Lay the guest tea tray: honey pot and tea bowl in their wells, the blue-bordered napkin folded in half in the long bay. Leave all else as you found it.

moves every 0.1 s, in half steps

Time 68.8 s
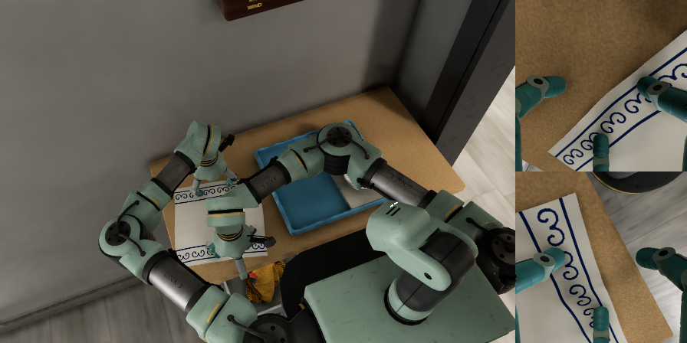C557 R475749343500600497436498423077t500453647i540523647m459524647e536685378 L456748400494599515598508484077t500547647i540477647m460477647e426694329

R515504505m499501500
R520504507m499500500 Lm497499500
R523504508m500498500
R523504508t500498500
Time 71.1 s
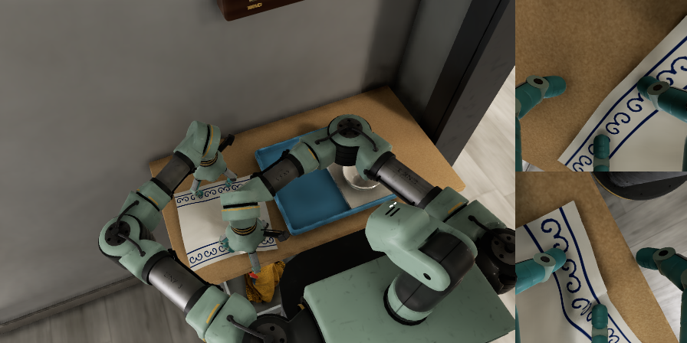C557 R483749346500600498437499423074t500454647i540523647m462520646e543685384 L456748400494599515598508484077t500547647i540477647m459477647e426694329

R505504502t500506499i491495498m509496499 Lm500499500
Rt500515497i480489495m520490495
R503506503t500527492i468482487m533482487
Rt500534487i464479480m540477478 Lm501499500
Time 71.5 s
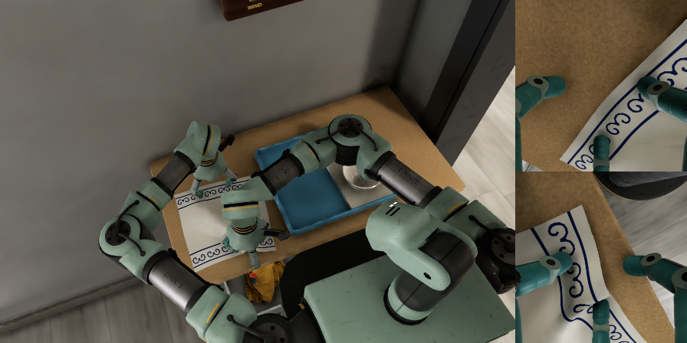C557 R483749347501600498436499423042t500466644i522513643m477513643e543685384 L456748400494599515598508484078t500547647i540477647m459476647e426694329

R501502502t500528490i474485486m528484485
R501498504t500513496i489493496m513492495
Rt500500503i499501504m501501504
R501498504t500491506i510508509m490507509 Lm502499500
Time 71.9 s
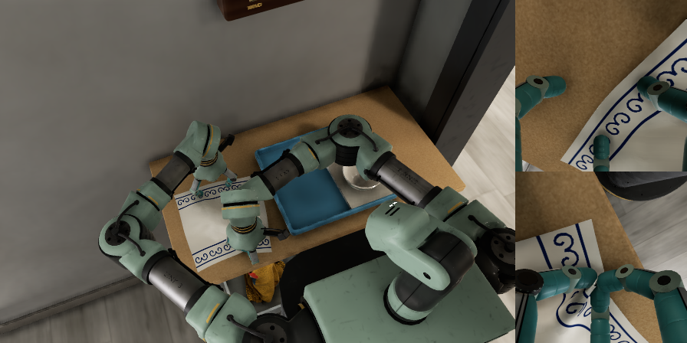C557 R483750347501600497436498423000t500487639i506501635m495502635e543686384 L456748400494599515598508484078t500547647i540477647m459476647e426694329

R501498504t500484507i519513511m480513511
R500498504t500466508i516511509m482511509 Lm502500500
R500498504t500458504
R500502506i501501501m496502502
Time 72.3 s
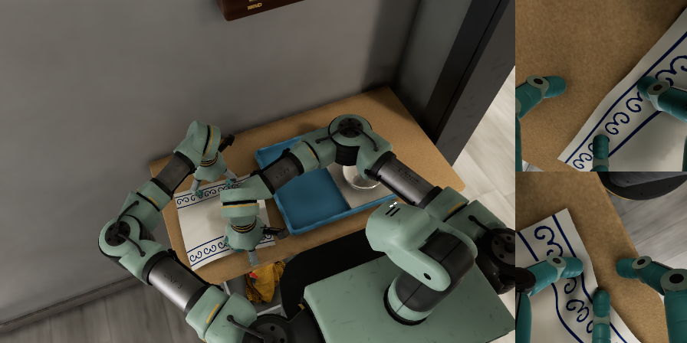C557 R483749347501600497436498423034t500472645i522512646m481512645e543685384 L456748400494599515598508484077t500547647i540477647m460476647e426694329

R502504510t500474501
Rt500488500
R504506509t500497500
Rt500504500
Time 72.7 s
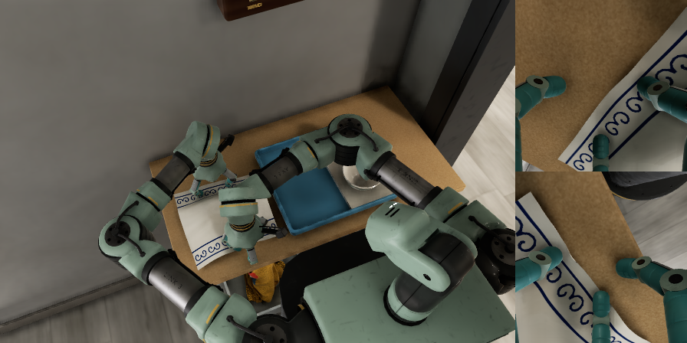C557 R482749348501600497436499423049t500451646i521513646m480512646e543685384 L456748400494599515598508484077t500547647i540477647m460476646e426694329

Rt500511500m499500501
Rt500512500
Rt500512500 Lm500501500
Rt500510498i487492494m511491495
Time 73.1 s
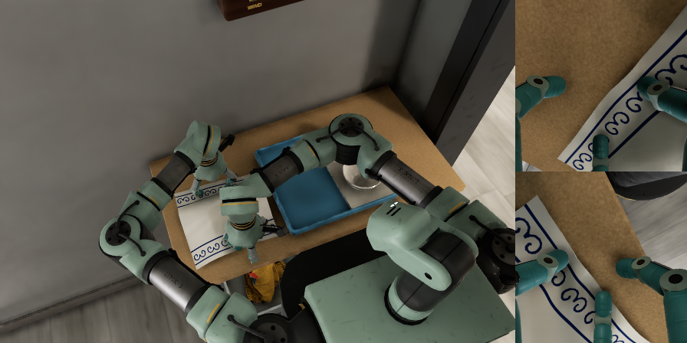C557 R483749349501600498436499423045t500457647i521512646m480514646e543685384 L456748400494599515598508484077t500547647i540477647m460476647e426694329

Rt500522494i472484484m525483485
Rt500533487i463478472m536477472
Rt500530488i472483478m528483478
Rt500518493i477490485m524489484 Lm499500501
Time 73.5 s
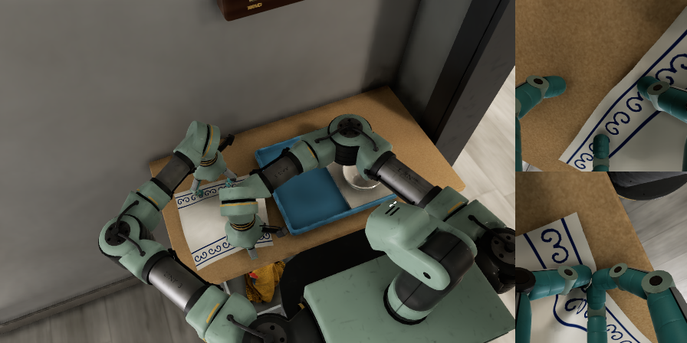C557 R482750349501600497436499423004t500482639i504496636m495497637e543685384 L456748400494599515598508484077t500547647i540477647m460477646e426694329

Rt500508498i481495491m520494490
Rt500503500i485498495m515497494
Rt500502500i488500497m512499496
Rt500502501i489500499m512500498
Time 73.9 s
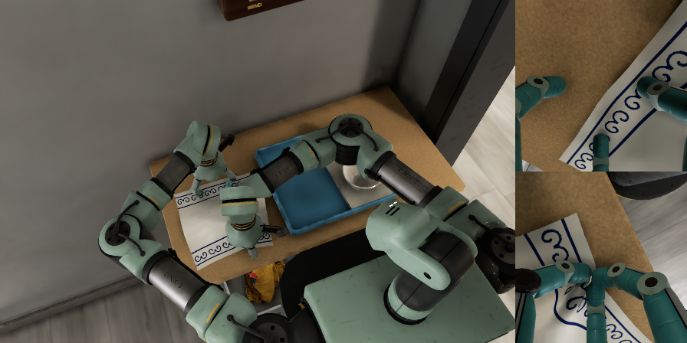C557 R482750349501600497436498423005t500481642i504496640m494497641e543685384 L456748400494599515598508484077t500547647i540477647m461477647e426694329

Rt500509497i481495491m520495490 Lm498500500
Rt500513495i475491484m526491484
Rt500507497i481495489m520494489
Rt500503499i486498493m515497493
